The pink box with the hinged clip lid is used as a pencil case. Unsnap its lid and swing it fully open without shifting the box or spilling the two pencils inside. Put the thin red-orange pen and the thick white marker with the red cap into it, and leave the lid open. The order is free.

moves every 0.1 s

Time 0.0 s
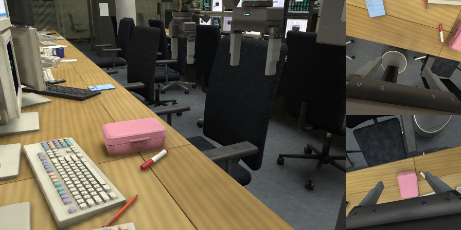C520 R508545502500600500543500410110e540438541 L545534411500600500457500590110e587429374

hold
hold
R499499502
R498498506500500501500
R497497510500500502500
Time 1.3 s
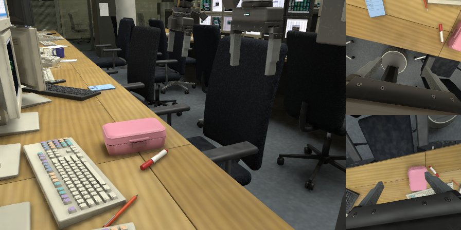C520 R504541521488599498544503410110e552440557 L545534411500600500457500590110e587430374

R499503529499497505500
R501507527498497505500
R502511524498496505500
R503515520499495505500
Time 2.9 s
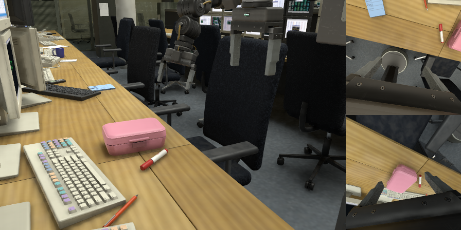C520 R499570512474593476590514458110e558487573 L545534411500600500457500590110e587429374

R485503458504478507500e474514480
R485500460505478508500e474508479
R485497463506479509500e475506478
R485494465506480509500e476502478
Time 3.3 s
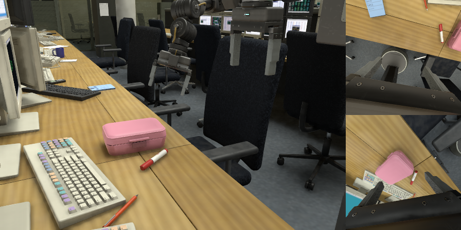C520 R494570498472592474596525485110e548491564 L545534411500600500457500590110e587429374

R486492468507482509500e477499478
R485490472507482509500e478493478
R486489475507484508500e481493481
R487488479507486508500e483490482
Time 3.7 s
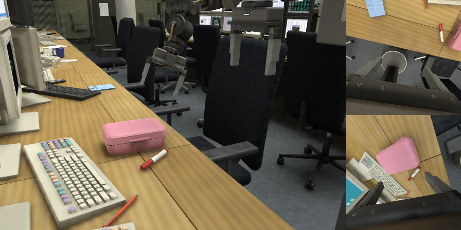C520 R487566485466591475592538514110e540490556 L545534411500600500457500590110e587429374

R489489482507487507500e485491483
R489489485506488507500e488490486
R491490487505490506500e490491487
R492491490505493505500
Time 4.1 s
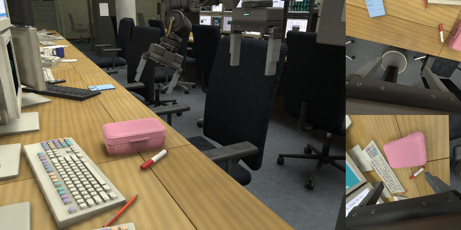C520 R483562479462590477584544531110e535486550 L545534411500600500457500590110e587430374

R494492493504494504500
R496495496503496502500
R498497497501498501500
hold
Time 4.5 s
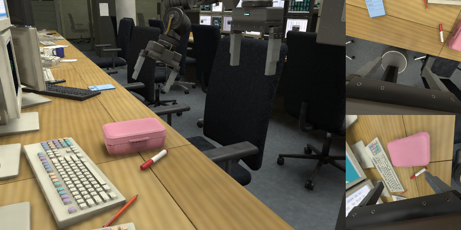C520 R482560477460589478582545536110e533485547 L545534411500600500457500590110e587429374

R500500500
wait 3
R500502500 L501502499
R500509500e499506499 L501509500e500509499
R500518500e499515499 L500518500e500519499
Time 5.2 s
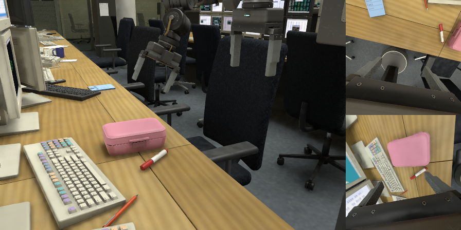C520 R482561478460589478582545536110e533485547 L545534411500600500457500590110e587430374

R500525499e500524500 L500526500e499526500
R500529499e500526500 L499529500e498527500
R500527500e500525500 L500527500e498525500
R501522500e500522500 L500522500e500522500
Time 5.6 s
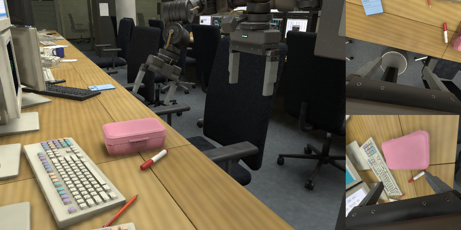C520 R482571477460589478582545536110e533495547 L545545411500600500457500590110e586441374

R501518500e500521500 L501518499e502519500
R501512500e500517500 L501513500e503515500
hold
L500500500
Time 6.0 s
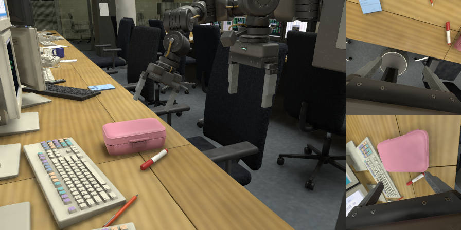C520 R482578478461589478582545536110e533502547 L545551411500600500457500590110e587447374

hold
hold
hold
R491499490501500493478
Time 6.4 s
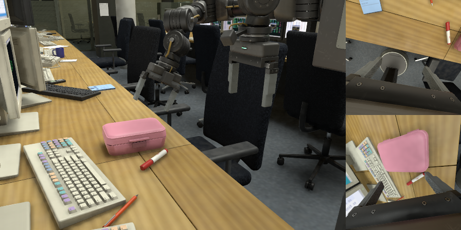C520 R482578478460589478582545536110e533501547 L545551411500600500457500590110e587447374

R483497481502500485500
R479501473503499477500e468489442
R480509473504499473500e467485428 Le500500501
R485516478503500475500e472487427
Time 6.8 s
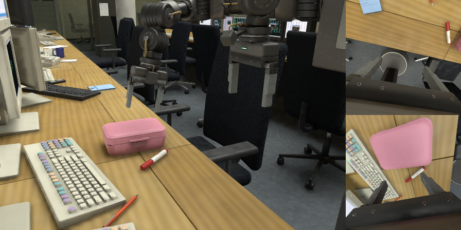C520 R476578470482596481589524538088e522498527 L545551411500600500457500590110e587447374

R491521487502501480500
R497520496502501487500
R500511500
hold
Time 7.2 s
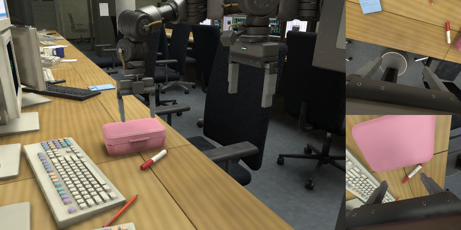C520 R473586465507599484592500538088e517498508 L545551411500600500457500590110e587447374

hold
R500500500
R500503499
R500514499
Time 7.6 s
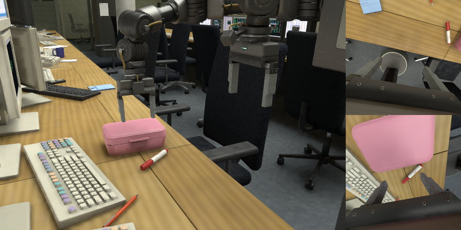C520 R473586465506599484593500538088e517499508 L545551411500600500457500590110e587447374

R501525498
R502532498
R501531497
R501529498
